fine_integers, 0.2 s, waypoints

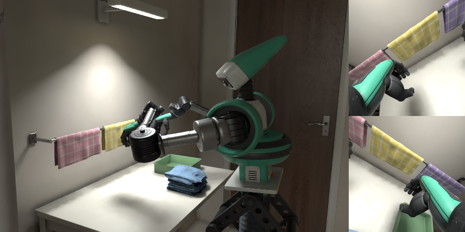R 511 -210 1059, 13 13 -98, 99 -9 11, 37, tips 15 21 124, 21 73 125, 4 72 125, -12 73 121, -28 76 109. L 531 12 1058, 10 -14 -99, -99 9 -11, 37, tips 15 -21 124, 21 -72 125, 4 -73 125, -12 -73 122, -27 -75 109. Base. Camera -195 1238 1414, 39 -91 -15, -92 -40 1
51114,-21006,105887,-22883,-21158,-2854,3657,1494,2100,12418,2096,7270,12527,409,7243,12523,-1232,7346,12138,-2800,7562,10908,53129,1192,105805,20914,-23057,2655,3681,1486,-2080,12406,2110,-7243,12542,409,-7279,12514,-1209,-7296,12188,-2739,-7512,10877,0,0,0

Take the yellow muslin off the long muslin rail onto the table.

51999,-20665,107949,-23006,-21310,-2843,3741,1505,2033,12419,2093,7307,12525,412,7279,12520,-1229,7381,12134,-2796,7607,10905,53924,1164,107968,20979,-23126,2668,3753,1499,-2024,12404,2107,-7274,12540,412,-7316,12512,-1206,-7326,12184,-2735,-7550,10875,13,-5,0
